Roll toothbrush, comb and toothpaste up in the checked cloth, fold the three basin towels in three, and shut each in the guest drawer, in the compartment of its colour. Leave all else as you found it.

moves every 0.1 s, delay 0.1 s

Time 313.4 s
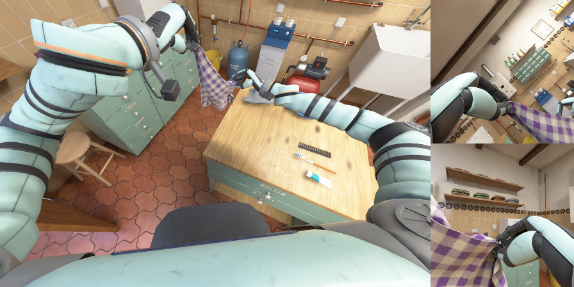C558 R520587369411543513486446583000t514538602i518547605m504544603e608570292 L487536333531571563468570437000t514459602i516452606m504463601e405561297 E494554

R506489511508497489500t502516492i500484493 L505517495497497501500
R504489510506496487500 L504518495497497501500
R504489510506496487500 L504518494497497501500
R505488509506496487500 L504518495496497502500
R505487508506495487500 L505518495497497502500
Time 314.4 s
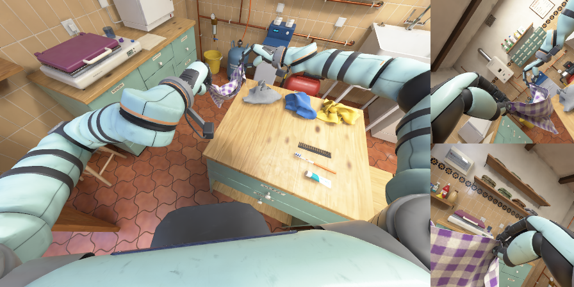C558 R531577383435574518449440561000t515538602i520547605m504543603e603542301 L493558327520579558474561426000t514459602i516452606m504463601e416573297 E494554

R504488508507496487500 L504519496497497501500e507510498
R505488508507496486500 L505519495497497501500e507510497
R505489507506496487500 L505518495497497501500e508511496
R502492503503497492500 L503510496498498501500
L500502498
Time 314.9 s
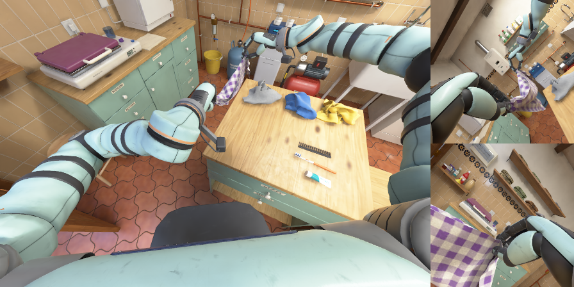C558 R535572388454585523430448550000t515539602i520547605m504543603e597532304 L496569325515582555477557421000t514459602i516452606m504463601e421581296 E494554

hold
hold
hold
hold
hold
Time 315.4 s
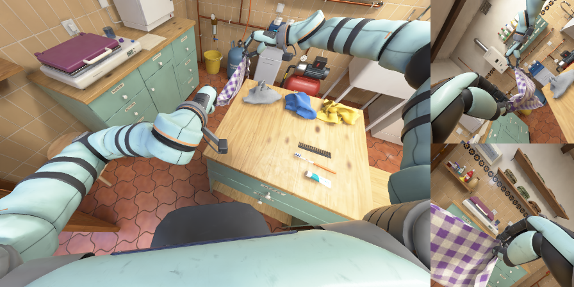C558 R535571389455586523428450549000t515539602i520547605m504543603e596531304 L496570325514583554477556420000t514459602i516452606m504463601e422581295 E494554

R498498498
hold
hold
hold
hold
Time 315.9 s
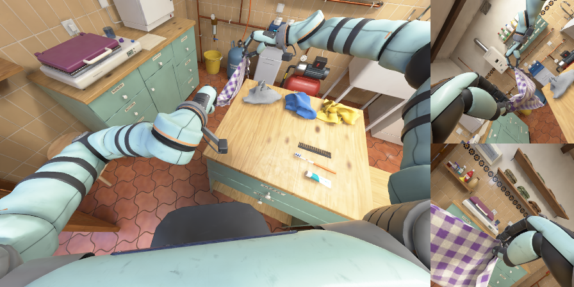C558 R535571388455586523428450549000t515539602i520547605m504543603e596531304 L496570325514583554477556420000t514459602i516452606m504463601e422581296 E494554

hold
hold
hold
hold
R499498498
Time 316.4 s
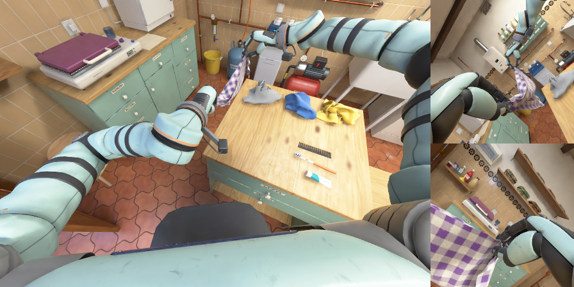C558 R535571388455586523428450549000t515539602i520547605m504543603e596531304 L496570325514583554477556420000t514459602i516452606m504463601e422581296 E494554

hold
hold
hold
hold
hold
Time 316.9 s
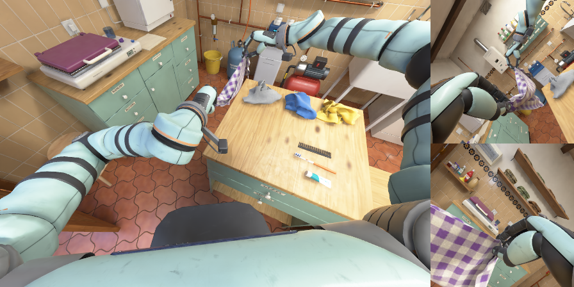C558 R535571388455586523428450549000t515539602i520547605m504543603e596530304 L496570325514583554477556420000t514459602i516452606m504463601e422581296 E494554

hold
hold
hold
hold
hold
R512507493499502499500 L512507493499502500500
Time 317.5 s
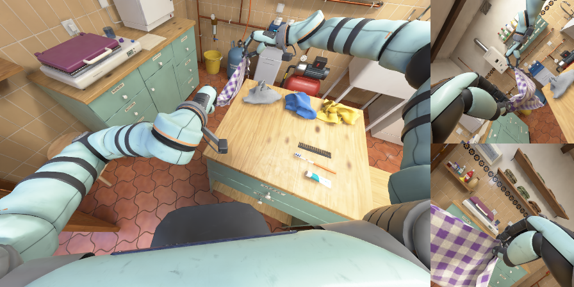C558 R535571388455586523428450549000t515539602i520547605m504543603e596530304 L496570325514583554477556420000t514459602i516452606m504463601e422581296 E494554

R525516488498504497500 L525515487498504500500
R529518486498504496500 L530516487498504501500
R527517486498504496500 L529516488498504501500e518502502
R526516487497504496500 L528517488498505500500e516500503
R526516488497504496500 L527517489498505500500e517501502
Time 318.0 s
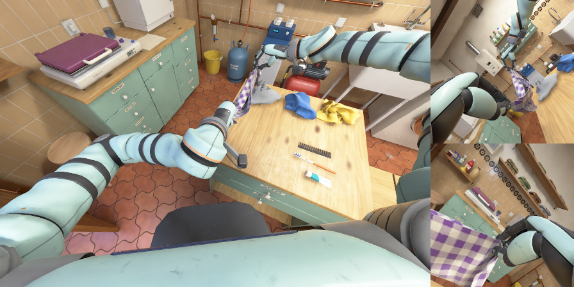C558 R548581382462590523430456556000t515539602i520547605m504543603e604531298 L510579320516585550471553420000t514458602i516455605m504463601e431585296 E494554

R526518487497505496500 L527519488498505501500e519503500
R527518487497505496500 L529520486498505500500e520502499
R527519486497504496500 L529519486498505500500e519501500
R526519486497504496500 L528519488498504500500e518499500
R519522489497504497500 L522522492498503500500
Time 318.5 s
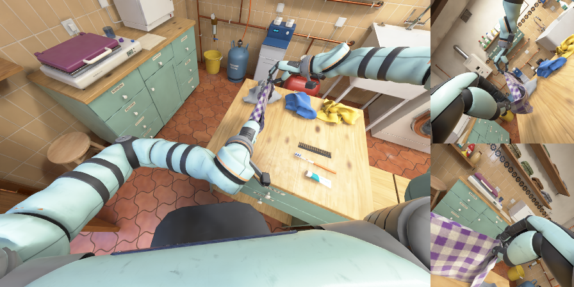C558 R563591375470593521432464564000t515539602i520547605m504543603e612531291 L527590313519587546463549421000t514458602i516455605m504463601e442586295 E494554

R512524493498504497500 L515525495
R510525494497503496500 L511527496
R510525493497503497500 L510527495e508504497
R510525493498504497500 L511526495e509503497
R510525495498504497500 L510524496e507504496
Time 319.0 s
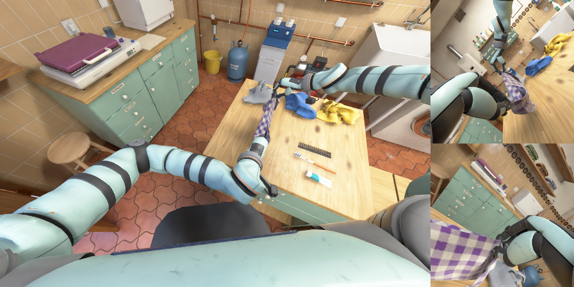C558 R571606371477596518435471570000t515539602i520547605m504543603e614535289 L536606310520587544462549421000t514458602i516455605m504463601e448588293 E494554

R501523499498503497500 L500521498e498503498
R490521503498503497500 L489520501e489502501
R484519505498503498500 L483520504e485500502
R483519506498503498500 L483520506
R486520507498503497500 L484520506
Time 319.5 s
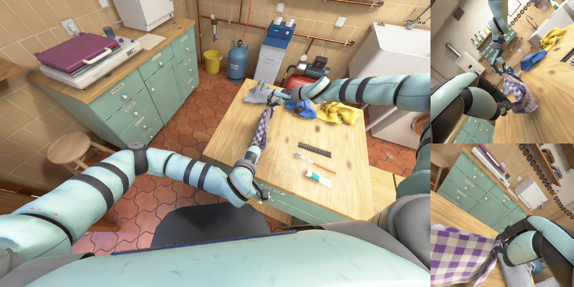C558 R569619372482597515438477575000t515539602i520547605m504543603e611540293 L533619312520587544462549421000t514458602i516455605m504463601e445590292 E494554

R487520507498503498500 L485520506
R486520506499503498500 L486519506e488498501
R485521504499503498500 L486518507e489496502
R482517505499503498500 L484513508499500501500e488496503
R480511507500503499500 L482508507498500501500e485494503
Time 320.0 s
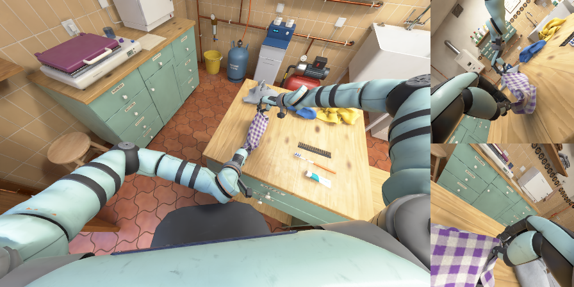C558 R561632376486598512442482579000t515539602i520547605m504543603e602547301 L525630316520588544462548421000t514458602i516455605m504463601e438590293 E494554

R480508508 L480506507498500501500e484493503
R481507508500502500500 L480506508498500501500e484492503
R481507508500503500500 L481507508498500501500e485493503
R481507508501503500500 L482506508498500501500e486492503
R482509506 L481506508498500501500e486492502
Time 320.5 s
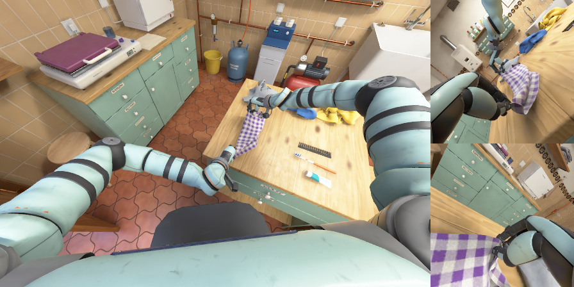C558 R551637381487598512446483582000t515539602i520547605m504543603e592552307 L515635321518590540461544419000t514458602i516455605m504463601e429586294 E494554

R481509506501502499500 L481506508498500501500e486491502
R481508506501503499500 L481507508498500501500e487492501
R482506505500503500500 L482507507498499501500e488493501
R489503502 L489503504
hold
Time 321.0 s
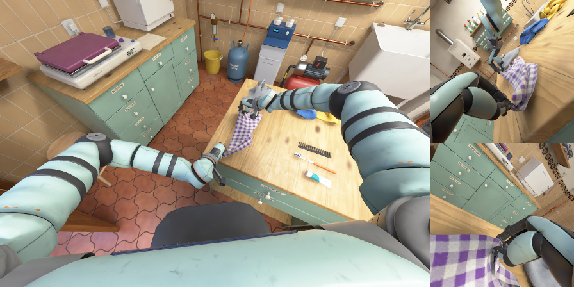C558 R541643385488598513449483584000t515539602i520547605m504543603e582557311 L505639326517591537461541418000t514458602i516454605m504463601e422582295 E494554

R500498499
hold
hold
L499499499
R500498499
R500498500
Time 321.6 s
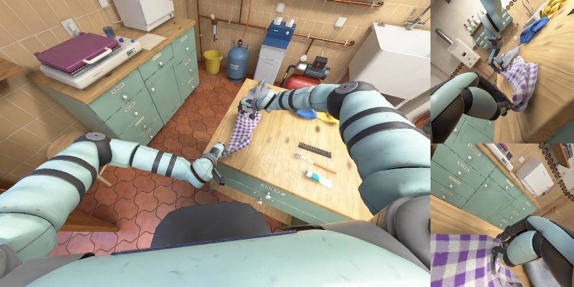C558 R541643385488598513449483584000t515539602i520547605m504543603e581558312 L505639326516591537461541418000t514458602i516454605m504463601e421582295 E494554

hold
hold
hold
Rt500512494i496488494m500499499
Rt499496501i498501499m500510502
Rt498477503i500518500m500521502
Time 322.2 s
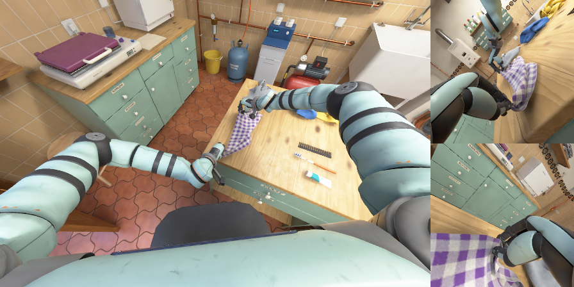C558 R541643385488598513449483584000t514539602i519548605m504543603e581558311 L505639326516591537461541418000t514458602i516454605m504463601e421582295 E494554

Rt499469503i499522500m500525502
Rt499471502i499522500m500520501
Rt500484500i499511500m500511500
Rt500494500
hold
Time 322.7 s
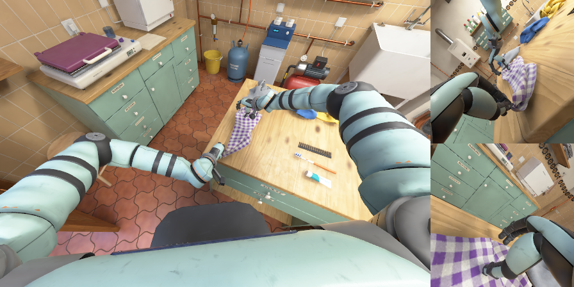C558 R541643385488598513449483584049t513508605i518571605m504570605e581558311 L505639326516591537461541418000t514458602i516454605m504463601e421582295 E494554

hold
hold
hold
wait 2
R501490498t500499500i500501500m500502500
R502482498t500497500i500503500m500503500
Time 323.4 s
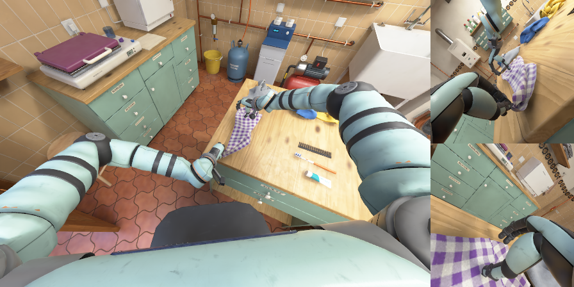C558 R541643385488598513449483584050t513508605i518571605m504571605e581558311 L505639326516591537461541418000t514458602i516454605m504463601e421582295 E494554

R501479497
R501479496t500497500i500503500m500503500
R500480497t500497500i500502500m500503500
R500480497
R508480490499504500500
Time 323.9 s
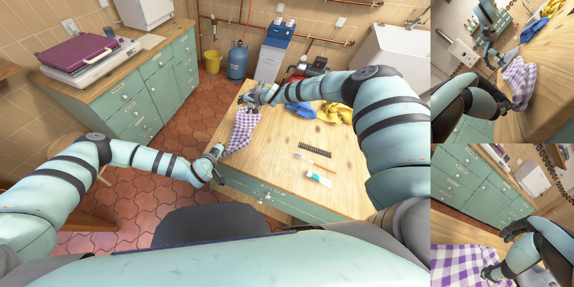C558 R542633385488598513449482584057t513504605i518574605m504574605e583548312 L505639326516591537461541418000t514458602i516454605m504463601e421582295 E494554

R516480481498507499500
R520482475498508499500
R520483474498509499500
R520483474497509499500
R521483475497509499500
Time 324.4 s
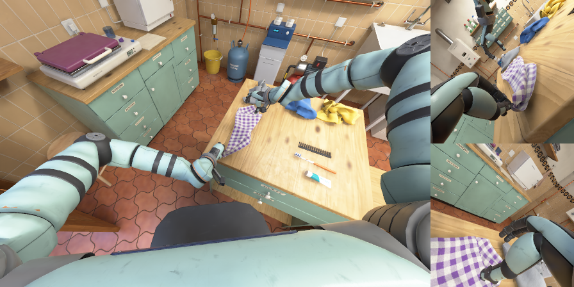C558 R550623375490599513460484590060t513503605i518575605m504576605e591532307 L505639326516591537461541418000t514458602i516454605m504463601e421582295 E494554

R520482476497509498500e504470489
R518481477497509498500e502471489
R518481476497509499500e509476485
R518483477497508499500e513482483
R512489485498505499500
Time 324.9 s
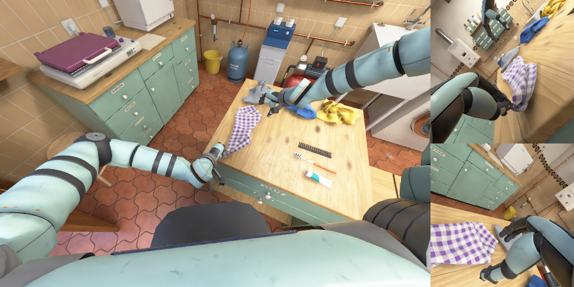C558 R560614361494599510476489597060t513503605i518575605m504576605e597517299 L505639326516591537461541418000t514458602i516454605m504463601e421582295 E494554

hold
R499498499
hold
hold
hold
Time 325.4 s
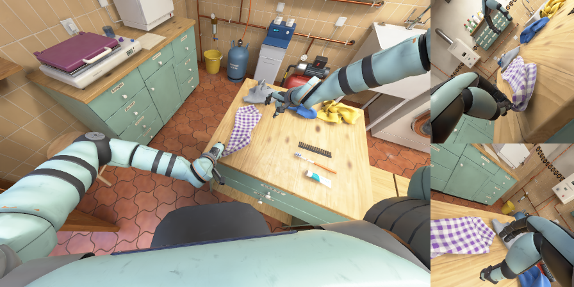C558 R563611357495600508480491598060t513503605i518575605m504576605e599514296 L505639326516591537461541418000t514458602i516454605m504463601e421582295 E494554

R496505507500499500500m500499500 L498499493
R493512515499498499500t500506500i499496500m500497500e491516514 L497500488
R492514517499497499500t500501500i499500500m499500500e492519514 L496500488
R493514517499497500500t500507500i500495500m500497500e491518513 L495500489
R492514516499497500500t500500499i500499500 L495500488
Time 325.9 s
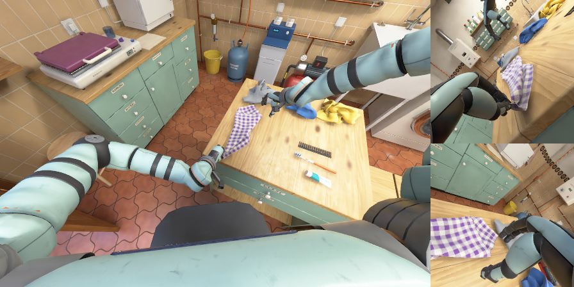C558 R561616363495600506477493597055t513506605i517573606m504574605e596519301 L504639322516591537461541418000t514458602i516454605m504463601e420584294 E494554

R491514516500497500500t500504500i500497500 L495499488
R492513516500497499500t500511499i500492499m500495499 L495498488
R493513516500497499500t500502500i500499500m500499500 L495498489
R494514517500497500500t500507500i500495500m500496500 L495499489
R494514517499498500500t500496500i500502500m500499500 L496500489
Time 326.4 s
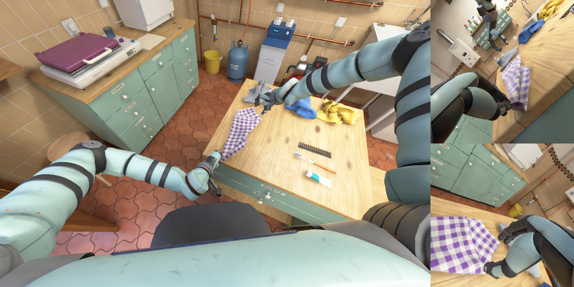C558 R558625373496600504472495596042t513514604i518567605m504570605e588528308 L502640316516591537461541418000t514458602i516454605m504463601e417586291 E494554

R493514516499498499500 L496500489e497501498
R492513515500497499500 L496499489
R494507509 L497499493
hold
hold
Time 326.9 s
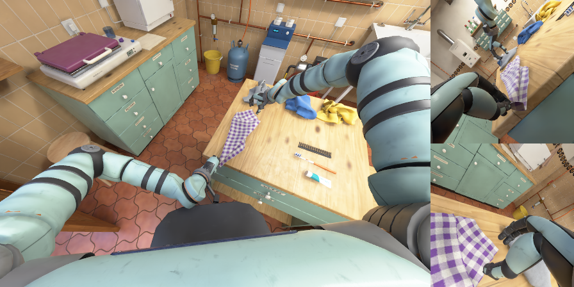C558 R555633381496600502467497594046t513510604i518569605m504569605e578537313 L500640311516591537461541418000t514458602i516454605m504463601e416588289 E494554

hold
R500508505
R499518512
R498522514500500500500
R498521512
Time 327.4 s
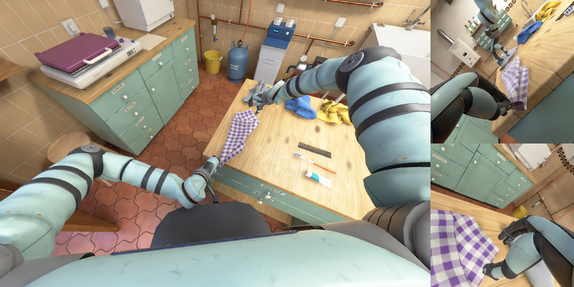C558 R554637385496600502467497594046t513510604i518569605m504569605e575543315 L500640312516591537461541418000t514458602i516454605m504463601e415588289 E494554

R499515507
R500508502
R500505499
R501504499
R501505499
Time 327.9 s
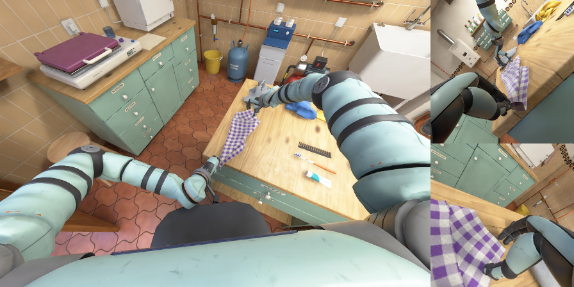C558 R554645388496600502467497594046t513510604i518569605m504569605e570554315 L500640311516591537461541418000t514458602i516454605m504463601e415588289 E494554

R501504499
R501503499
R501503499e501510498
R500503498t499501500
hold
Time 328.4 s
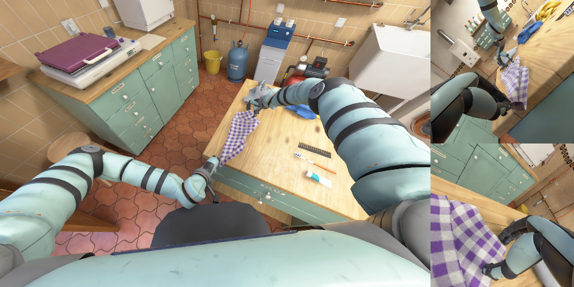C558 R555647389496600502467497594047t514509604i518569605m504569605e570557315 L500640312516591537461541418000t514458602i516454605m504463601e416588290 E494554

hold
R500503499t499503500i500497500m500498500
Rt500506500m500499500
Rt500516498i500490499m500495499
Rt501526495i500484498m500492499
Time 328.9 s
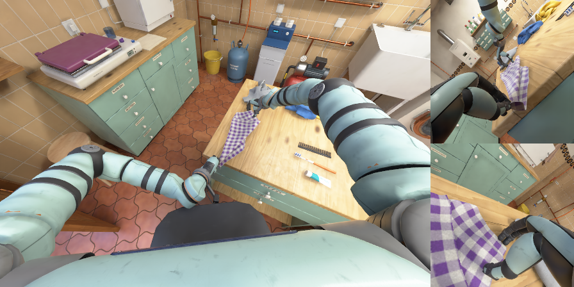C558 R555647389496600501467497595044t513511604i518566605m504568605e570557315 L500640312516591537461541418000t514458602i516454605m504463601e416588290 E494554

Rt502530492i500482496m500490498
Rt502525492i500485496m500490498
Rt501509497i500493498m500492499
Rt499497503i500500501m500496501
Rt499494504i500501502
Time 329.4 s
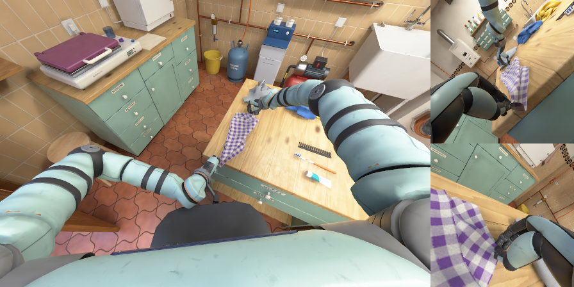C558 R555648389496600502467497594001t514538598i518549602m504555603e570558314 L500640312516591537461541418000t514458602i516454605m504463601e416588289 E494554

Rt499492504i500502502
Rm500500501
Rt500493502i500504501m500501501
Rt499489503i500508502m500504501
Rt499486503i500510502m500505501
Rt499486503i500509502m500505501
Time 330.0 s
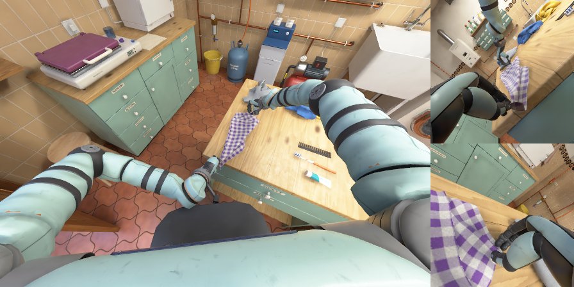C558 R555648389496600502467496594011t513531602i518553604m504556605e571558315 L500640312516591537461541418000t514458602i516454605m504463601e416588290 E494554

Rt499486502i500507501
Rt500486501i500505500
Rt500486501i500504500
Rt500494501i500498500m500497500
Rt501504500i500495499m500498499
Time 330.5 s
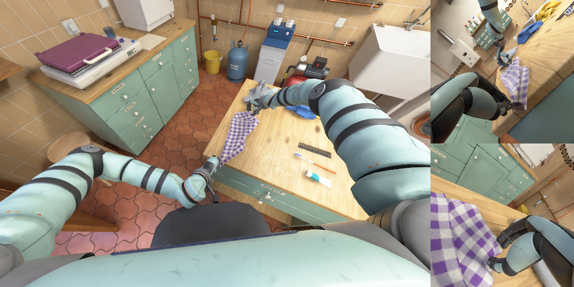C558 R555647389496600502467497594028t513520603i518562605m504560605e570557315 L500640312516591537461541418000t514458602i516454605m504463601e416588290 E494554

Rt502516497i500488498m500495498
Rt503526491i500483495m500492497
Rt503530488i499482494m500491497
R500501499t503523489i499485494m500491497
Rt502515494i499489497m500495499
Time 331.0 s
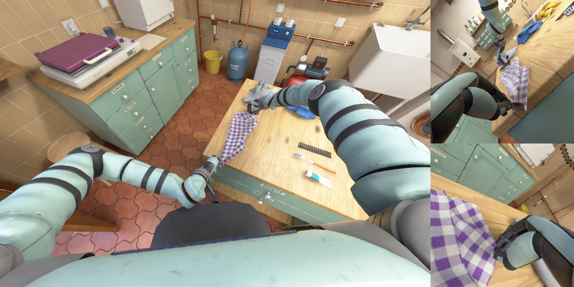C558 R555648389496600502467497594000t514538600i517549603m504551602e570558314 L500640312516591537461541418000t514458602i516454605m504463601e415588289 E494554

Rt501511496i500491497
Rt501507498i500493498m500499501
Rt500505499i500494499
Rt500503500i500495499
Rt500505499i500493499m500498500
Rt502514493i500487495m500494498
Rt502519489i499484493m500492497
Rt503524485i499481490m501491496
Rt504525485i499480490
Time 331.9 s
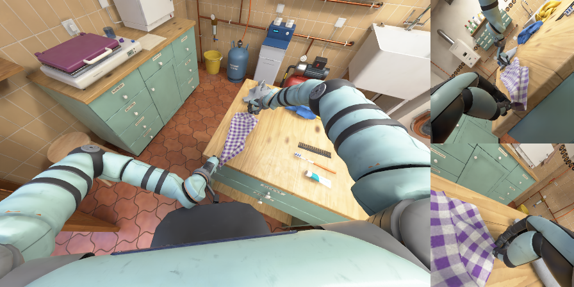C558 R555648389496600503467496594000t514538601i517549604m503548603e571558315 L500640312516591537461541418000t514458602i516454605m504463601e416588290 E494554

Rm501492496
Rt504525485i499479490
Rm500491496
Rt503525484
hold
Rt504526484
Rt503524486i497481491
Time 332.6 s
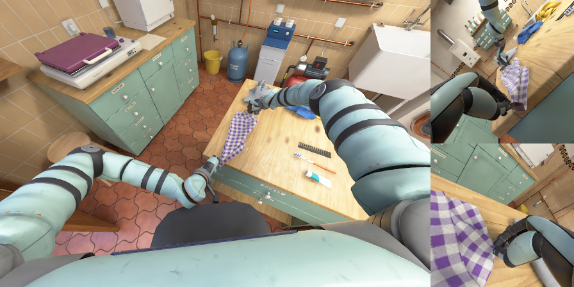C558 R555647389496600503467496594000t514539601i519548604m504547604e571558315 L500640312516591537461541418000t514458602i516454605m504463601e416588290 E494554

R500498497t503522488i497482492m500492497
R501494497t503520489i497483492
R501491497t503518490i497485493m500493497
R500489496t503518491i496486494
R501488496t503517492i495488495
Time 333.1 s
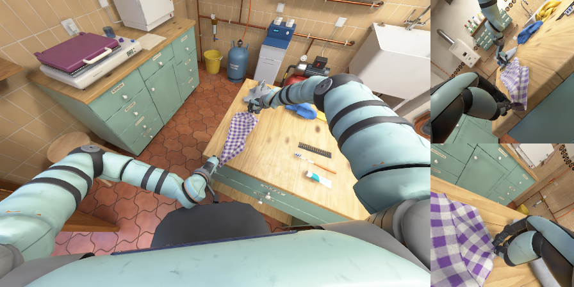C558 R555645388496600502467497594000t513541601i522545604m503547604e572555314 L500640311516591537461541418000t514458602i516454605m504463601e415588289 E494554

R502489497t503516492
R501493497m501492497
hold
hold
hold
hold
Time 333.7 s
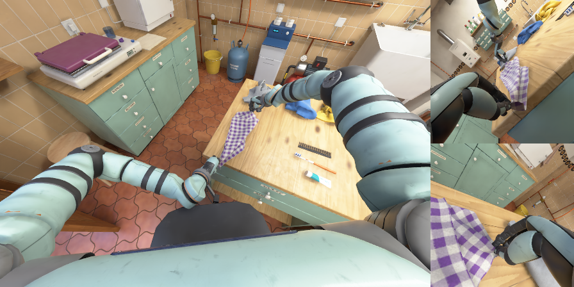C558 R556642387496600502467497594000t513541602i521545604m504547605e574550314 L500640312516591537461541418000t514458602i516454605m504463601e415588289 E494554

R508496493501503500500t503516492
R516493487502506501500
R519492484502507501500
R519493485502508501500
R517493486502508501500i496487494
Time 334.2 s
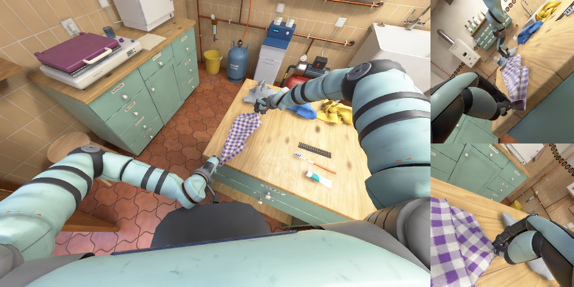C558 R562640382495600505476494597000t513541602i521545605m504547605e582546312 L500640311516591537461541418000t514458602i516454605m504463601e415588289 E494554

R516494485502507501500m500492496
R515495485501507500500
R514496486500508500500
R514497485500508500500
R514498484500507500500
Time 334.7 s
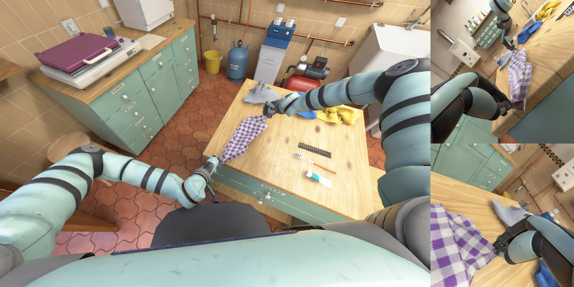C558 R570638375496600509491491599000t512541602i519546605m503546605e594543307 L500640312516591537461541418000t514458602i516454605m504463601e415588289 E494554

R513498484500508500500
R513498484500508500500
R512498485500508500500e508496494
R511498485500508500500
R511498483500508500500
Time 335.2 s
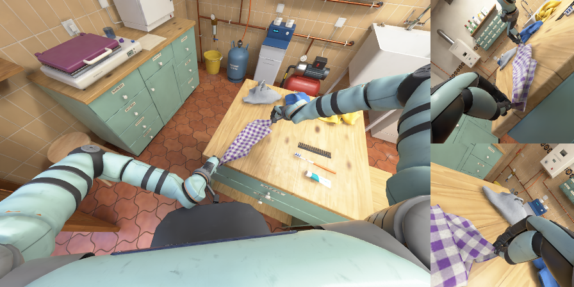C558 R577638367497599510506490599000t512541602i518546605m503546605e602541302 L500640312516591537461541418000t514458602i516454605m504463601e415588289 E494554

R512499481500508500500
R512498481500507500500
R511499480499507500500
R511499479499508500500
R511499479500508499500
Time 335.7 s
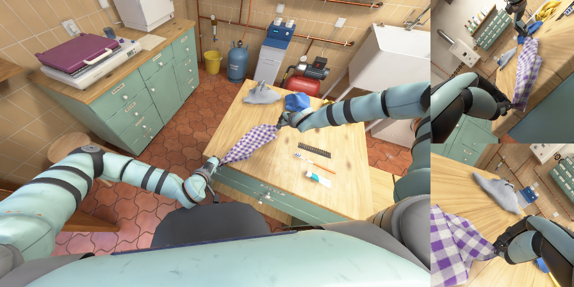C558 R584638356498600510521491597000t512541602i518546605m503546605e609540296 L500641312516591537461541418000t514458602i516454605m504463601e415588289 E494554

R510500479500508499500
R509500481500507500500
R506499489500504500500
hold
hold
